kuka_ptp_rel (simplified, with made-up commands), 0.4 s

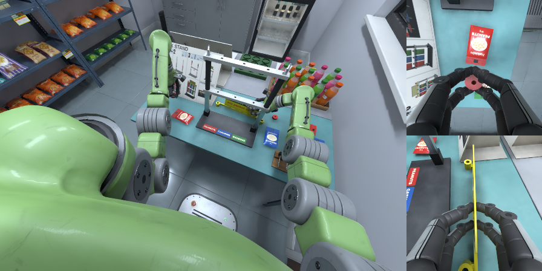R joints -1 52 10 29 77 -103 38, 708 -10 68, 8 70 -71, 99 -11 0, 0, tips 19 -5 145, 18 7 146, -18 7 146, -18 -5 145. L joints 24 17 74 26 69 -158 45, 547 403 156, 0 1 -100, -100 0 0, 0, tips 19 1 146, 18 -6 146, -18 -7 145, -18 7 147. Torso joints 591. Base. Camera 98 28 672, 47 21 -86, 40 -92 0

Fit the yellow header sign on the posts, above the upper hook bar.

R: PTP_REL {A1 -0.03, A2 0.20, A3 -0.22, A4 -0.19, A5 -0.09, A6 0.21, A7 -0.22}
L: PTP_REL {A1 -0.03, A2 0.02, A3 -0.38, A4 0.35, A5 -0.05, A6 0.05, A7 -0.03}
SET_torso({t1 37.2})
